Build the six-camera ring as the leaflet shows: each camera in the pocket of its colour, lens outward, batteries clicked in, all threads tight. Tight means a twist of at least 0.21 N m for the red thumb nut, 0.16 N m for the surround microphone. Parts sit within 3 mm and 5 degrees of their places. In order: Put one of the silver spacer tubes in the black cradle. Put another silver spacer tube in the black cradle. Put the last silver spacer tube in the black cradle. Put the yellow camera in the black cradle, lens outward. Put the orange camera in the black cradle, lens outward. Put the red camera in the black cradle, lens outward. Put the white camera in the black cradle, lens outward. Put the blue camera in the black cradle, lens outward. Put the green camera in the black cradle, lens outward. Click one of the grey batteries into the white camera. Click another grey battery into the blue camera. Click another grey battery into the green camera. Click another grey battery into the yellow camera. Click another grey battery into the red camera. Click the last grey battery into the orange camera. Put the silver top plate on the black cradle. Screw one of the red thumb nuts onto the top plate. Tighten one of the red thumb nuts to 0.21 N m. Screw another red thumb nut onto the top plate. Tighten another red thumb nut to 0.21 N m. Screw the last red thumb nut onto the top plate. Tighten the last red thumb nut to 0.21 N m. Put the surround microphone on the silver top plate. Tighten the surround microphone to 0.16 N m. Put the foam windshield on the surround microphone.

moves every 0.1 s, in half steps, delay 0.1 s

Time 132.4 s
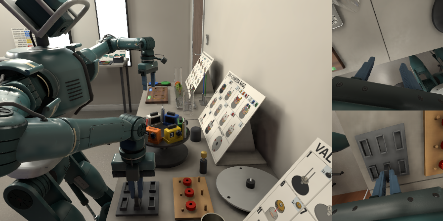C522 R477613377500600500600500502010e440533317 L477577527500600500451500413062e419526575

R506418530500476500500
R509408562500456500500
R513410590500442500500e571442555
R516424608500434500500e587440575
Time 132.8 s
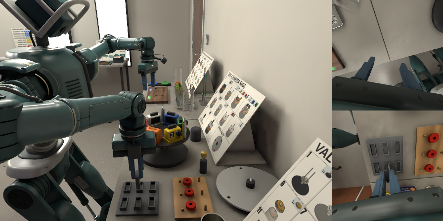C522 R478597384501600500598499519010e442528319 L477577527500600500451500413062e419526575

R520438616500434500500e587444587
R524448622500434500500
R526452622502436500500
R522458610502442500500
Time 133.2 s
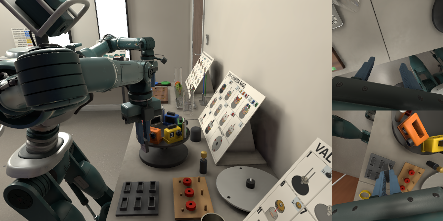C522 R482583408501600499578500562010e460516337 L477577527500600500451500413062e419526575

R518464594502450500500
R517476574500466500500
R513490558500482500500e523490556
R507504534
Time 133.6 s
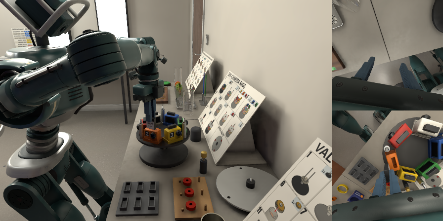C522 R486576428500600500551500586010e471513355 L477577527500600500451500413062e419526575

R502512514502498500500
R500510502
hold
hold
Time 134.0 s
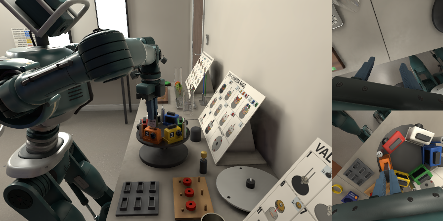C522 R487577433500600500548500588010e473513359 L477577527500600500451500413062e419526575

R500500500
hold
R498500498
R496500496500502500500
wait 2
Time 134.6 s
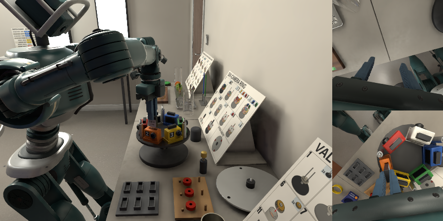C522 R487577432500600500549500587010e473513359 L477577527500600500451500413062e419526575

R500500500
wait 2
R498504500
R498508500
R498512500500498500500
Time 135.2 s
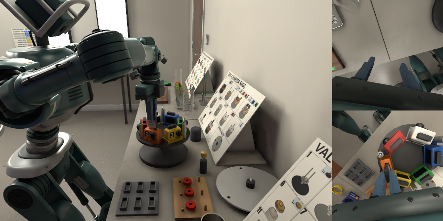C522 R486578432500600500549500587010e472513359 L477577527500600500451500413062e419526575

R498514502
R498514502
R498512500
R498512500
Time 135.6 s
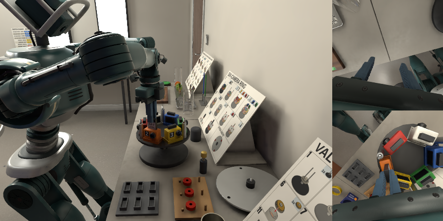C522 R486580432500600500548500588010e473514359 L477577527500600500451500413062e419526575

hold
hold
hold
R500512500
R500526500
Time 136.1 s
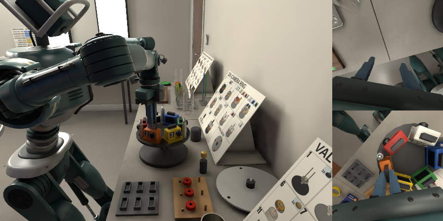C522 R486581432500600500548500587010e473514359 L477577527500600500451500413062e419526575

R498532498
R496528498
R498526498
R498522498
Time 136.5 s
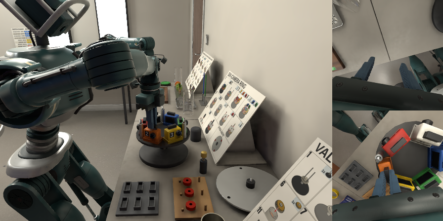C522 R486586432501600501549499587010e474517359 L477577527500600500451500413062e419526575

hold
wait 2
R498508498
R498506498498500502514
hold
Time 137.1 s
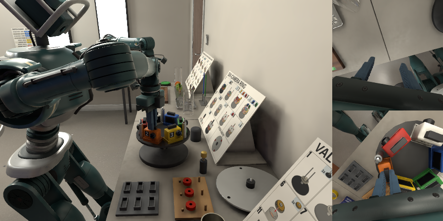C522 R486587432501600501549499587010e474517359 L477577527500600500451500413062e419526575

hold
hold
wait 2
R502490498
R506476496500504500520
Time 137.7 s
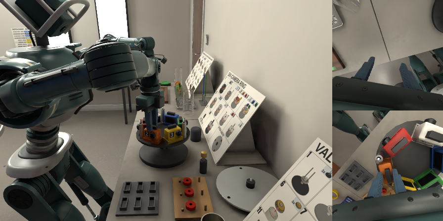C522 R486587432500600500549500587024e474517359 L477577527500600500451500413062e419526575

R522462490502514500500
R538462483504528504500e488484486
R565476469506554506500
R583496457508580508500
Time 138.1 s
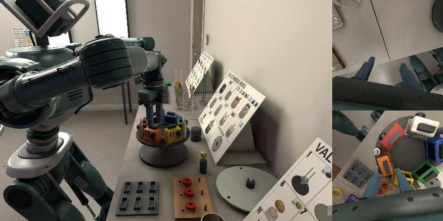C522 R490581430499600501557500582043e473515357 L477577527500600500451500413062e419526575

R593514452512596508500
R595524454516600506500
R601530454516602504500e494522476
R603532454516602500500e496518484
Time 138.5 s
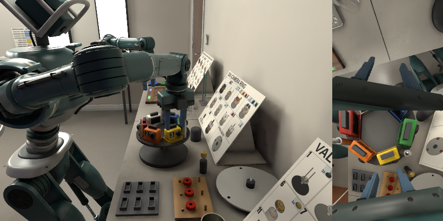C522 R509582421497599511595500532044e471519351 L477577527500600500451500413062e419526575

R605534452516604496500e498520486
R601536452516604494500e498520488
R601534450514602490500
R603532448512602488500
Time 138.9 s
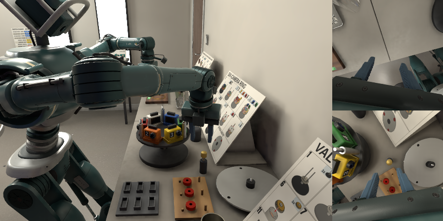C522 R530589411509597521591500459044e471523349 L477577527500600500451500413062e419526575

R605532448510602486500
R601538450508598484500
R591538453506586484500
R577538457502572486500
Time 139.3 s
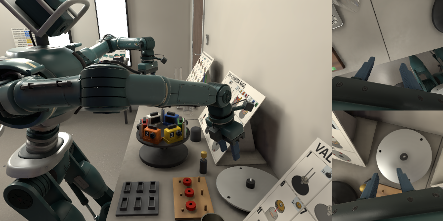C522 R551596400531594513540500408044e473526352 L477577527500600500451500413062e419526575

R561536467500550490500
R546534477500526494500
R528528486500510496500
R512522496
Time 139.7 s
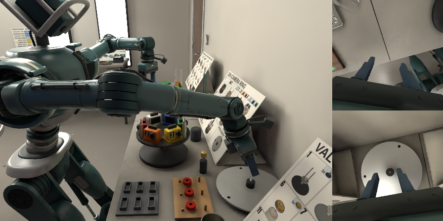C522 R565604392540592501503500400044e478532360 L477577527500600500451500413062e419526575

R502514502
hold
hold
hold
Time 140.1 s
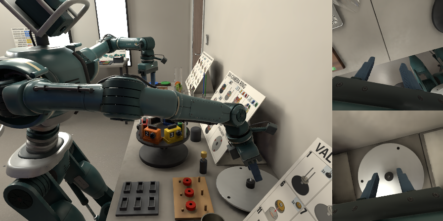C522 R566607392541591501502500400044e478534361 L477577527500600500451500413062e419526575

R502510500
R502522500
R500538502
R500544502
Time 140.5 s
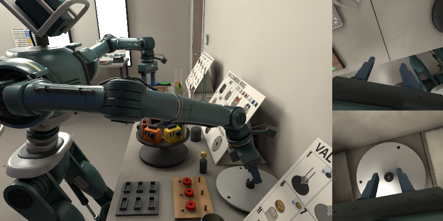C522 R566610392541591501502500400044e479536362 L477577527500600500451500413062e419526575

R500540500
R500526498
R500514500
hold
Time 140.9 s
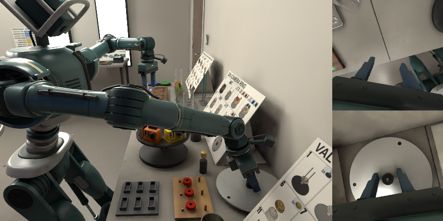C522 R566617392541591501502500400044e479540363 L477577527500600500451500413062e419526575

hold
R500500500500500500471
hold
hold
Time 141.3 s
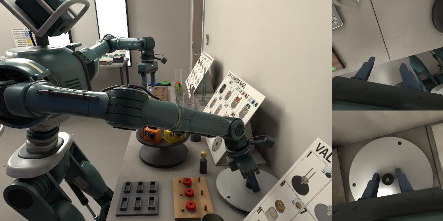C522 R566618392541591501502500400036e479541363 L477577527500600500451500413062e419526575

hold
hold
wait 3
R500486500
R500468500e500476498
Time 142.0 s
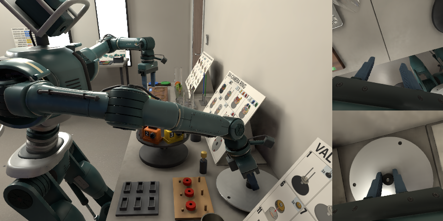C522 R566617392541591501502500400025e479541363 L477577527500600500451500413062e419526575

R500430502500500500500e498452494
R492400504
R482378512
R470376524
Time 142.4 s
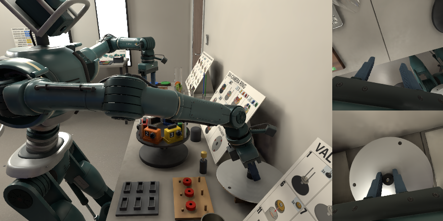C522 R566606392540591500502500400025e478532362 L478577527500600500451500413062e419526575

R451382541
R433398555
R419414567
R411428575
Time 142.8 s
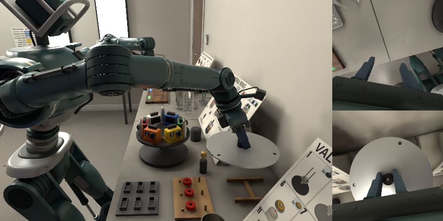C522 R556583400541591500502500400025e473517357 L477577527500600500451500413062e419526575

R403446580
R397462582e480446516
R395478586e484450528
R395488588500502500500
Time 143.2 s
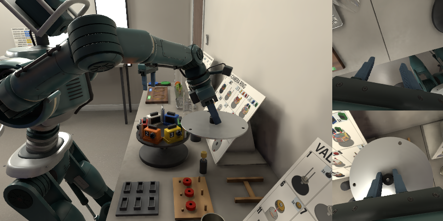C522 R537571415541591500502500400025e468505357 L477577527500600500451500413062e419526575

R397492586
R399490580
R403496576
R409504575
